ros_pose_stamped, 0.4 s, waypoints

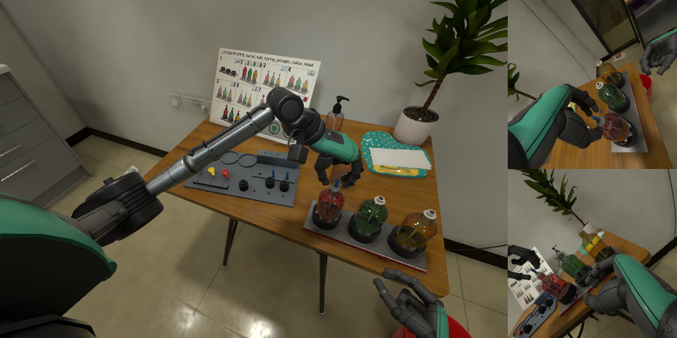R 376 -101 818, 53 84 -14, 84 -54 0, 15, tips 15 32 124, 23 61 125, 6 62 125, -10 40 66, -22 39 60. L 504 45 919, 7 -8 -99, -37 93 -10, 26, tips 15 -27 124, 24 -67 125, 6 -67 125, -10 -40 66, -21 -39 60. Base. Head 27 39. Camera 128 39 1304, 61 35 -71, 45 -89 -5
right_pose: {position: {x: 0.3760, y: -0.1006, z: 0.8176}, orientation: {x: -0.662, y: -0.364, z: -0.574, w: 0.315}}
right_gripper: {position: 0.0148}
right_thumb: {thumb_x: 0.0149, thumb_y: 0.0319, thumb_z: 0.1241}
right_index: {index_x: 0.0234, index_y: 0.0613, index_z: 0.1252}
right_middle: {middle_x: 0.0063, middle_y: 0.0620, middle_z: 0.1255}
right_ring: {ring_x: -0.0101, ring_y: 0.0403, ring_z: 0.0662}
right_little: {little_x: -0.0217, little_y: 0.0390, little_z: 0.0598}
left_pose: {position: {x: 0.5036, y: 0.0454, z: 0.9188}, orientation: {x: -0.188, y: 0.981, z: -0.044, w: 0.027}}
left_gripper: {position: 0.0258}
left_thumb: {thumb_x: 0.0151, thumb_y: -0.0266, thumb_z: 0.1241}
left_index: {index_x: 0.0241, index_y: -0.0674, index_z: 0.1253}
left_middle: {middle_x: 0.0061, middle_y: -0.0674, middle_z: 0.1251}
left_ring: {ring_x: -0.0100, ring_y: -0.0400, ring_z: 0.0661}
left_little: {little_x: -0.0214, little_y: -0.0388, little_z: 0.0597}
base: {forward: 0.0000, left: 0.0000, turn_left: 0.000}
head: {pan: 0.470, tilt: 0.679}

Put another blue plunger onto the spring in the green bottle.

right_pose: {position: {x: 0.3757, y: -0.1005, z: 0.8180}, orientation: {x: -0.662, y: -0.364, z: -0.574, w: 0.315}}
right_gripper: {position: 0.0150}
right_thumb: {thumb_x: 0.0147, thumb_y: 0.0314, thumb_z: 0.1245}
right_index: {index_x: 0.0234, index_y: 0.0614, index_z: 0.1252}
right_middle: {middle_x: 0.0063, middle_y: 0.0622, middle_z: 0.1248}
right_ring: {ring_x: -0.0102, ring_y: 0.0410, ring_z: 0.0659}
right_little: {little_x: -0.0215, little_y: 0.0391, little_z: 0.0597}
left_pose: {position: {x: 0.5081, y: 0.0477, z: 0.9438}, orientation: {x: -0.188, y: 0.981, z: -0.044, w: 0.027}}
left_gripper: {position: 0.0226}
left_thumb: {thumb_x: 0.0151, thumb_y: -0.0276, thumb_z: 0.1241}
left_index: {index_x: 0.0237, index_y: -0.0665, index_z: 0.1252}
left_middle: {middle_x: 0.0060, middle_y: -0.0653, middle_z: 0.1251}
left_ring: {ring_x: -0.0100, ring_y: -0.0400, ring_z: 0.0662}
left_little: {little_x: -0.0212, little_y: -0.0388, little_z: 0.0598}
base: {forward: -0.0001, left: -0.0005, turn_left: -0.001}
